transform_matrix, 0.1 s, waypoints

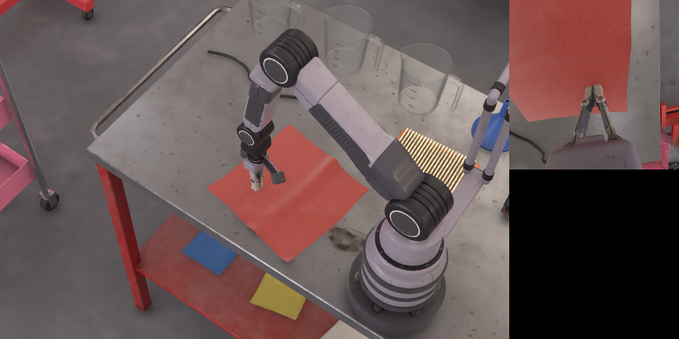R 382 -23 57, -2 0 -100, 7 100 0, 0. Camera -248 838 1656, 34 -46 -82, -81 -59 -1
matrix: -0.997 0.074 -0.018 0.382 0.074 0.997 -0.001 -0.023 0.018 -0.002 -1.000 0.057; gripper: 0.000

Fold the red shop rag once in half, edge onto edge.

matrix: -0.999 0.036 -0.011 0.457 0.036 0.999 0.003 -0.002 0.011 0.003 -1.000 0.022
